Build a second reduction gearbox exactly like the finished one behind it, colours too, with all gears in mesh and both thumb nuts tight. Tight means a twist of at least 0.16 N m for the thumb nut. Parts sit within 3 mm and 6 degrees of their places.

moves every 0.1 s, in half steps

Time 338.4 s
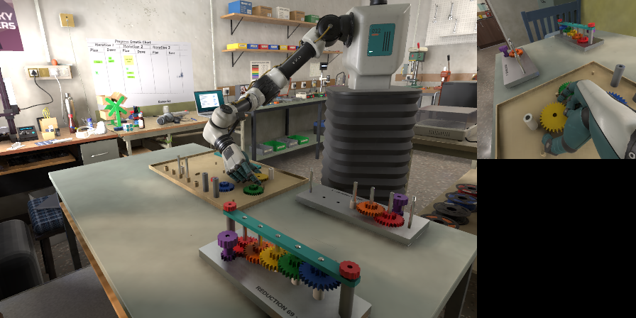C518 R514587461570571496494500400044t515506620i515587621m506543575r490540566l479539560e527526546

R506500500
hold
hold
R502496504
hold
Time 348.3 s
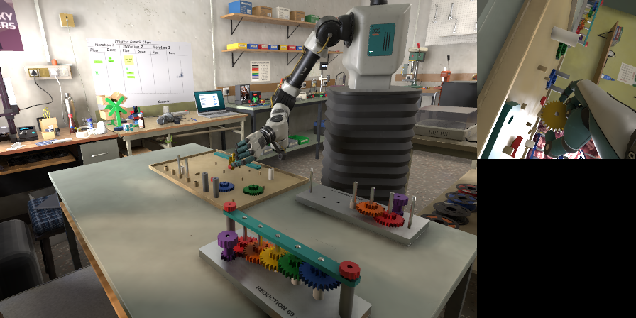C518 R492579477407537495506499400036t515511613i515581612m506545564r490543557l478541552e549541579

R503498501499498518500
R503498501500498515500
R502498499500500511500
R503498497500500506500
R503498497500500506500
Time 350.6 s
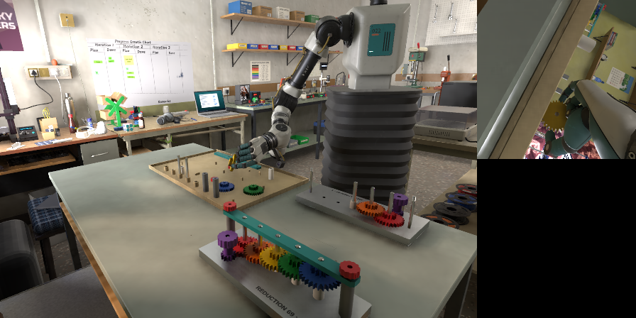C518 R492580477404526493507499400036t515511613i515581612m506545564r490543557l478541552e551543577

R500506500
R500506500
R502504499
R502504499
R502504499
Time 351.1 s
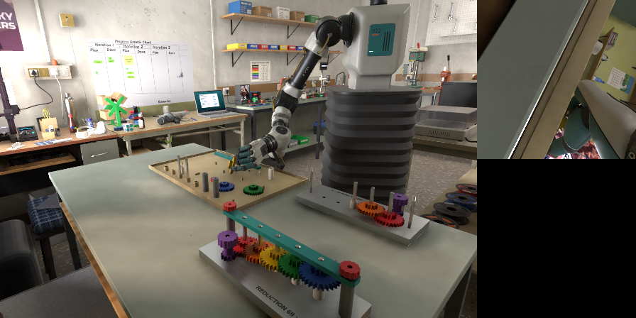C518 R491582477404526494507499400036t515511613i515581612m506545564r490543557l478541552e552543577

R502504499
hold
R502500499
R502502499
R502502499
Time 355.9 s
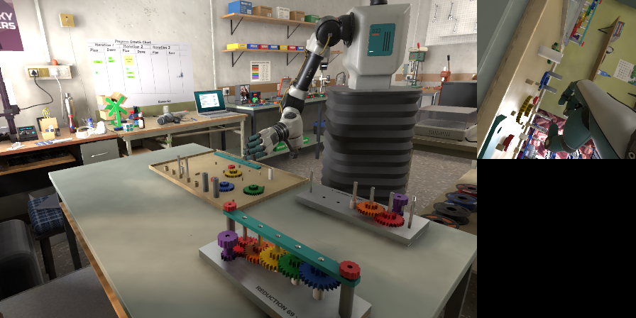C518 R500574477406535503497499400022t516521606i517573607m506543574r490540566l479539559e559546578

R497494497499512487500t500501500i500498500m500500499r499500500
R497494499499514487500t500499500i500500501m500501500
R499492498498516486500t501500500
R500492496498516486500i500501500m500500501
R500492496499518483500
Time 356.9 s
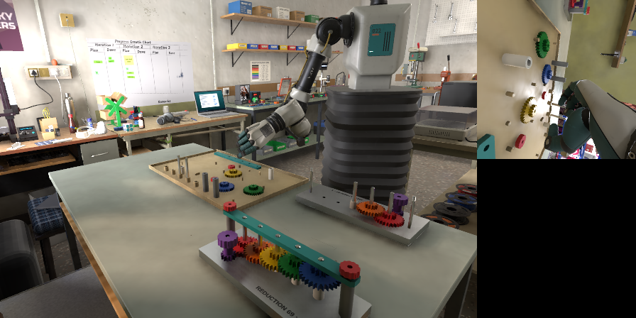C518 R499573477427563527465500406022t516521606i517573608m506544575r491540566l479539559e559549564

R495496498491526478500
R495494498488528477500
R493496499488528477500
R493498499486528477500
R493500499486528477500
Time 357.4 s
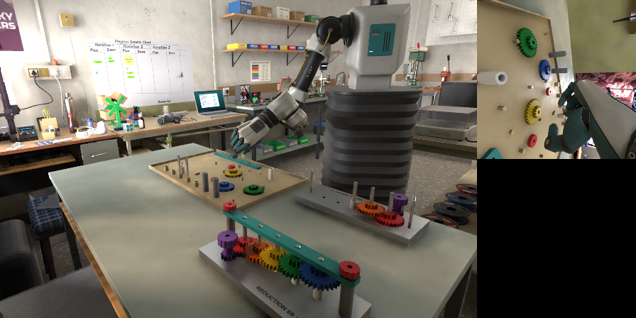C518 R498574477450579535443500418022t516521606i517573608m506544575r491540566l479539559e554548557

R494500500485528478500
R494500500483528479500
R494502500482528482500
R494502500482526482500
R492504501482526483500
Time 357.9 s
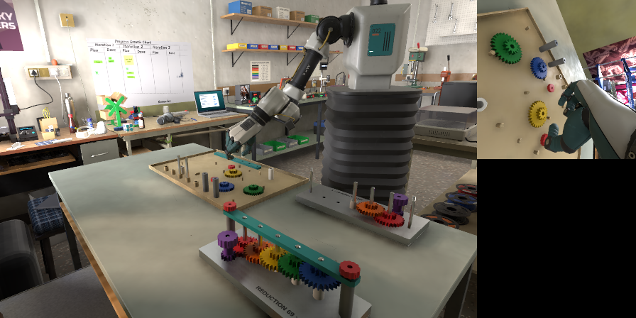C518 R496576477473591531425500434022t516521606i517573608m506544575r491540566l479539559e548544555

R492504501481524484500
R494504500481524486500
R496504502482522488500
R497504503485520489500
R497504503485518491500
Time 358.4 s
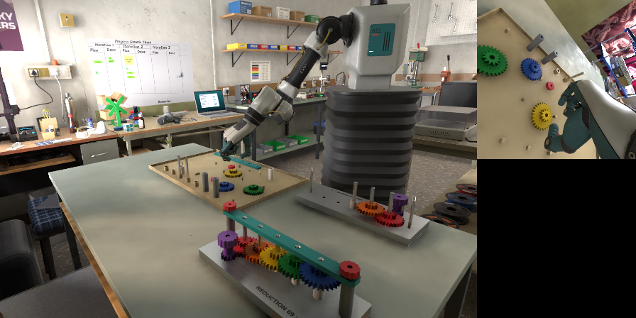C518 R495578477489597520413500450022t516521606i517573608m506544575r491540566l479539559e543541558

R496506502485518491500
R496506500486516493500
R496504500487514495500
R498504501488512496500
R499504503490512496500
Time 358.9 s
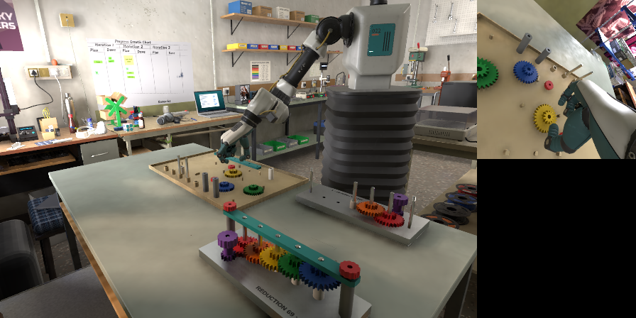C518 R494580477496600509407500462022t516521606i517573608m506544575r491540566l479539559e540539560

R501502502492510497500
R501500502492508497500
R503500501493506499500
R502500499495506498500
R502500499495506498500
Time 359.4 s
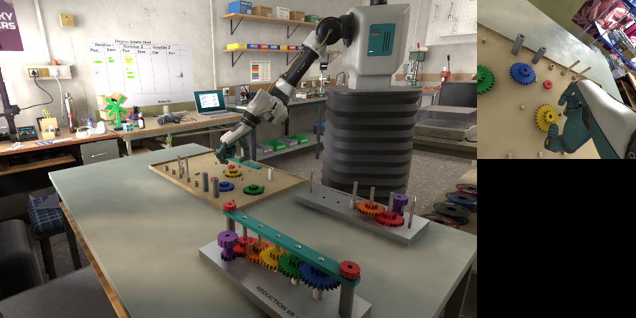C518 R494581477499600503405500469022t516521606i517573608m506544575r491540566l479539559e539538562

hold
R500498500497504499500
R500498500497504499500
hold
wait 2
R503500501
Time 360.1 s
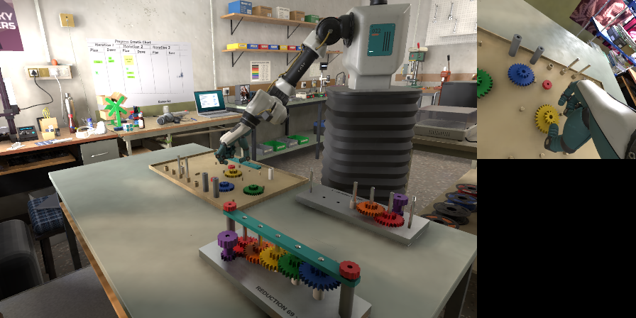C518 R494581477500600501404501471022t516521606i517573608m506544575r491540566l479539559e539538563

R501504502
R501508502
R501508502
R503508501
R502508499
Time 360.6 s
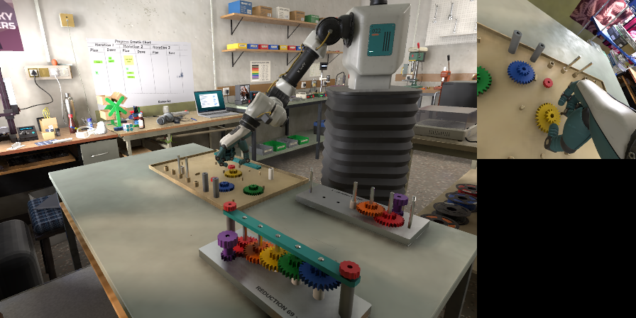C518 R494584478500600501404500471022t516521606i517573608m506544575r491540566l479539559e539538563

R499510498
R499510498
R500510500
R502508499
R503508501
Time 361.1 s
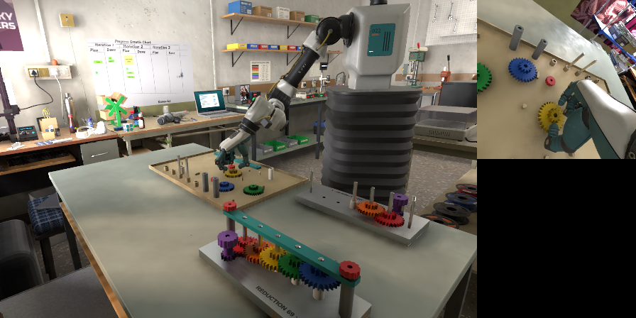C518 R493587478500600501404501471022t516521606i517573608m506544575r491540566l479539559e541539562

R503510501
R503510501
R502510499
R502506499
R502502499
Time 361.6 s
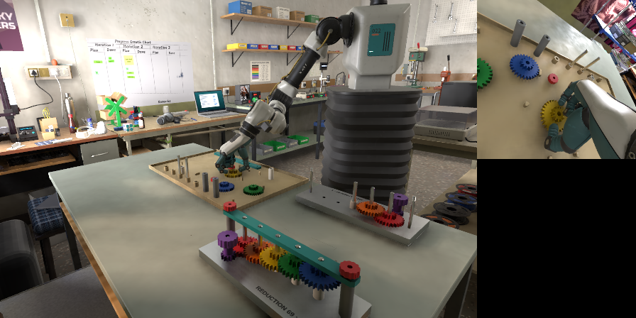C518 R493589478500600501404500471022t516521606i517573607m506544575r491540566l479539559e543541562

R502496499
hold
hold
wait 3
Rt501505500i501495500
hold
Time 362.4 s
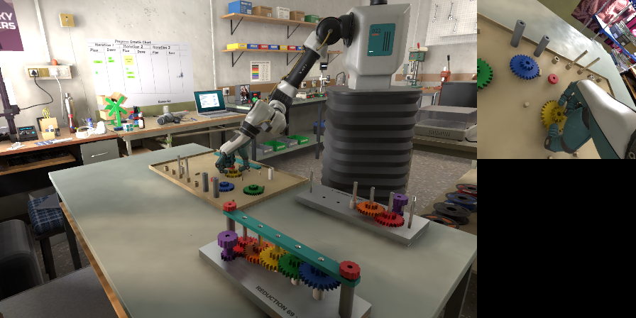C518 R493589478500600501404500471021t516522606i517572607m506544575r491540566l479539559e543540562

hold
Ri500495500
Rt500501500
Rt500502500i500495500
Rt500499500i500499500
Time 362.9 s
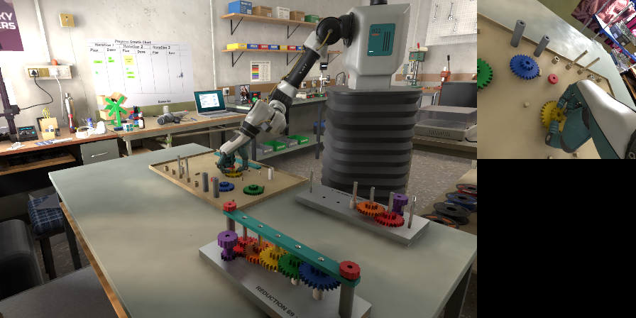C518 R493589478500600501404500471013t517526606i517565608m506544575r491540566l479539559e542540562

Rt500501499i500498499m500500498r500500499l500501499
R502500499t500503498i500497498m500500497r500500497l500500497
Rt501505499i501496499m500500497
R503500501m500500497r500500497l500500497
Rt500503499m500500497r500500497l501501497
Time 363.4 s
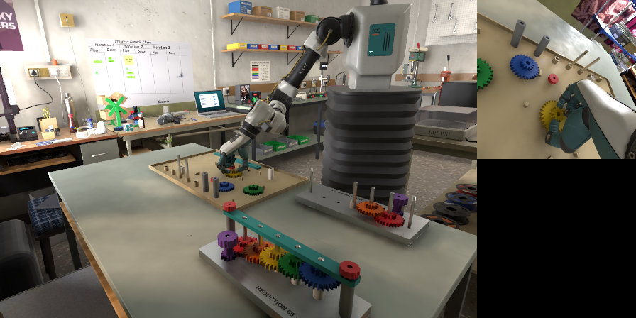C518 R493589477500600500404500471012t518527606i518565608m506544571r491540562l479539556e543541562

Ri501495499m500500497
R500500500500500500500i500495498m500500497r499500497l500501498
Rm500500497r499500497l500500498
Rm500500497l500500498
R503498501m500500497r500501498l500501498
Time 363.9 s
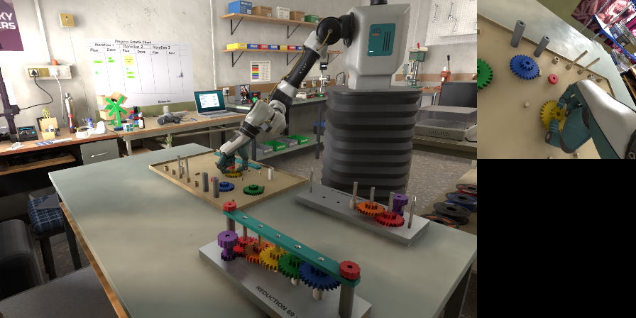C518 R493589477500600500404500471012t518528606i518565607m506544566r490540558l479540552e542540562

hold
Rm500501498r500501499
hold
Rm500501498r500501499l500501499
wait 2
R502496499r500501499
hold
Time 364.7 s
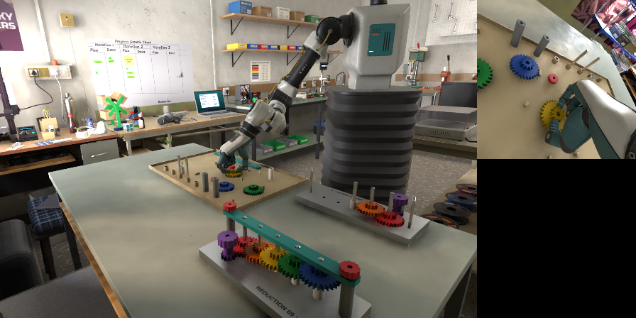C518 R493589478500600500404500471012t518528606i517565608m506545562r490542556l478542551e542540562

R502492499
R503488501
R503486501
R503486501
R502488499
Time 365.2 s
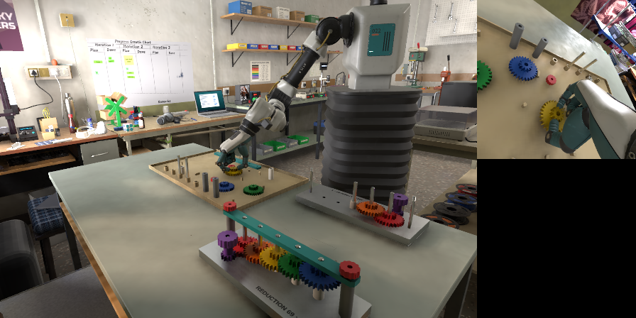C518 R493587478500600500404500471012t518528606i517565608m506545562r490542556l478542550e541540563

R502492499
R501494497
hold
hold
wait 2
R504492500
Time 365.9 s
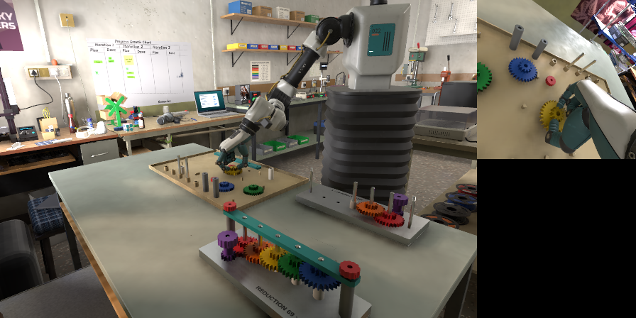C518 R493587478500600500404500471012t518528606i517565608m506545562r490542556l478542550e541539563

R504484498
R505474496
R508466492
R514458488
R522452480
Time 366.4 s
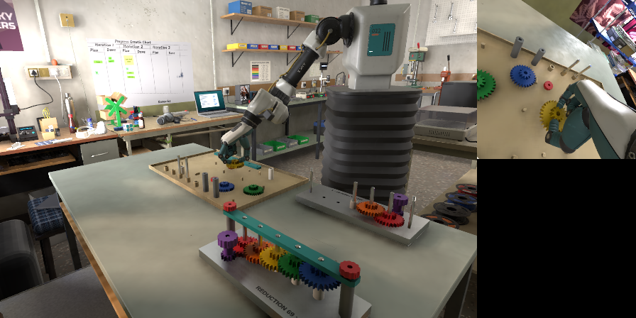C518 R495579476500600500404500471012t518528606i517565608m506545562r490542556l478542550e539538562

R529448475500496500500
R535442468500492500500
R538442465500490500500
R540446462500488500500
R542454459499486498500
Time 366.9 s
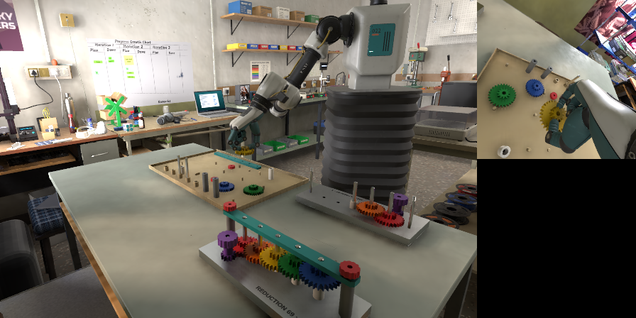C518 R504566467500600500407500464012t518528606i517565608m506545562r490542556l478542550e542541554

R544460456497484499500
R549468452497484499500
R550478449498486501500
R551486446500486500500
R551490446500486500500
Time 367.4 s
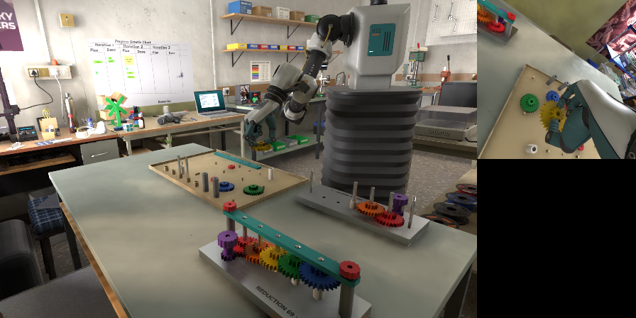C518 R516561455501600499412500452012t518528606i517565608m506545562r490542556l478542550e555546539

R552494448497486499500
R552498453497486499500t498503499i501494498
R553498455498486501500
R553498456498486501500
R553498455497486499500
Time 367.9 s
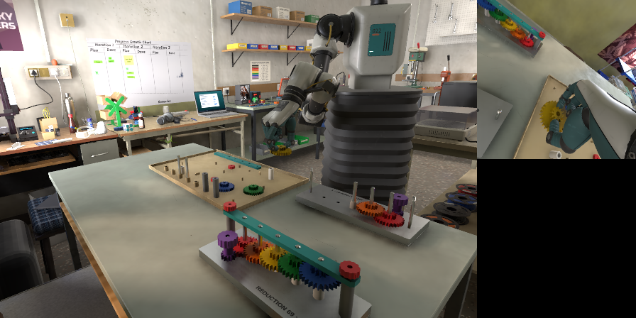C518 R529561442501600498419500441012t517528607i517565608m506545562r490542556l478542550e569548527

R552498453497484499500
R553496450497484499500
R553496450498486501500
R554496447498486501500
R553498450497486499500
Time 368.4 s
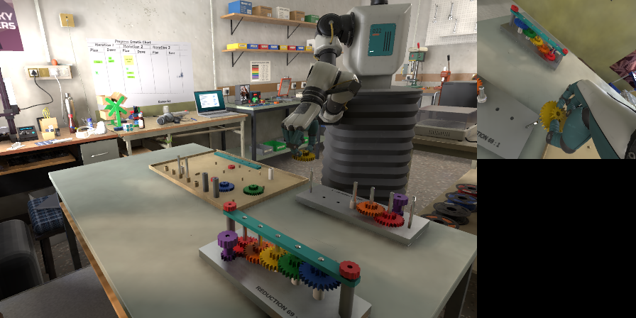C518 R542561428502600497428499431012t517528607i517565608m506545562r490542556l478542550e581545517

R553498450497486499500
R549498452497486499500
R551498451498486501500
R552496448498486501500
R557496450497488499500
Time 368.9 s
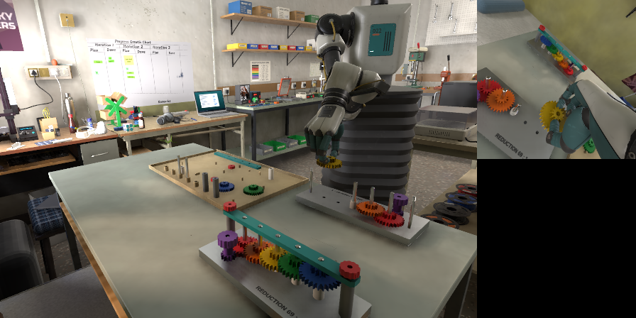C518 R555561415503600496437499423012t517528607i517565608m506545562r490542556l478542550e590541509

R556496453497490499500
R550502458
R541510464500498500500
R529518475
R516524487
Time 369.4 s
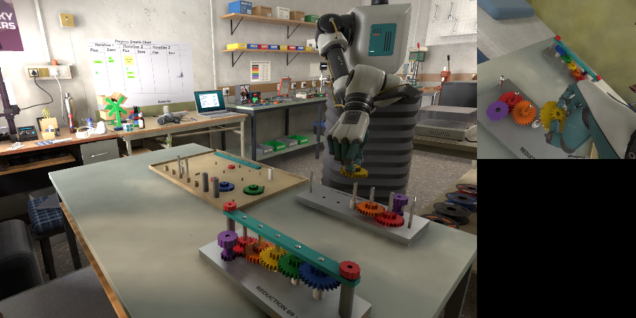C518 R565564406504600496439499420012t517528607i517565608m506545562r490542556l478542550e597536503

R507522497
R504514500
R504504500
hold
hold
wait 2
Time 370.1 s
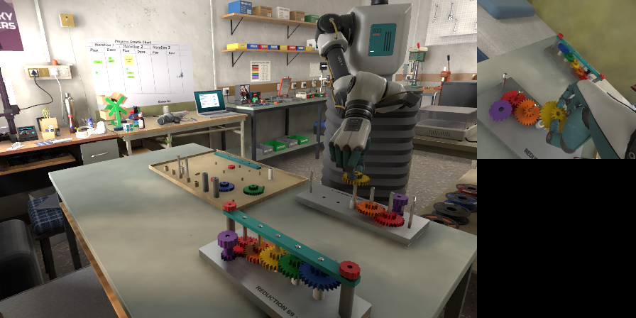C518 R565567405504600496439499420012t517528607i517565608m506545562r490542556l478542550e597536503

R502496504
R502496506
hold
hold
hold
R503498503497502499500
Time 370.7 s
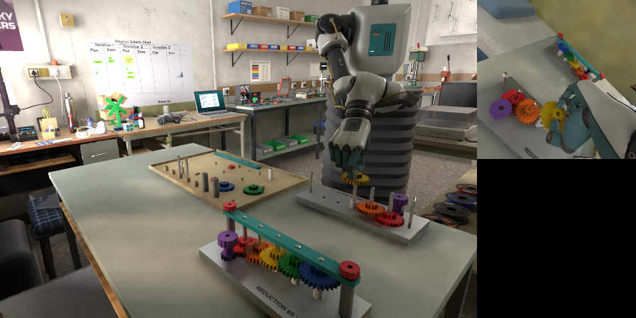C518 R565567406504600496439499420012t517528607i517565608m506545562r490542556l478542550e597536503

R503500503497504497500t501503498
R504502505494506496500
R504500505494506496500
R504500505497504497500
hold
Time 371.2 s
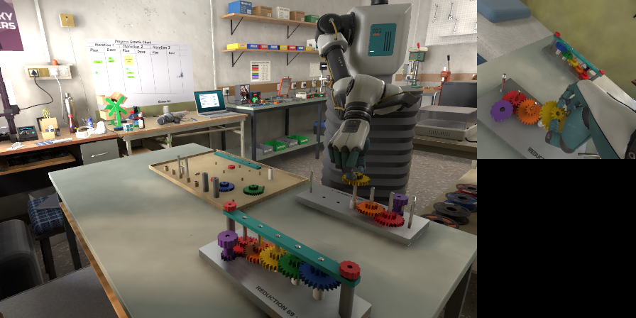C518 R566568406507599492436498423012t518528606i517565608m506545562r490542556l478542550e598538505

R503496501
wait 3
R501498502
hold
R503500503
R503500503
R503500501
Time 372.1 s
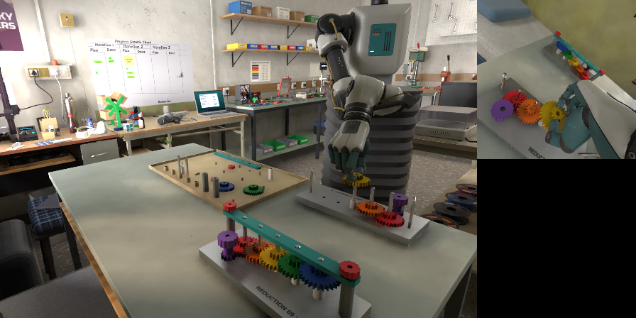C518 R566569406507599492436498423012t518528606i517565608m506545562r490542556l478542550e598538505

R501500502
R501500502
R502504504
R503506503
R503510501
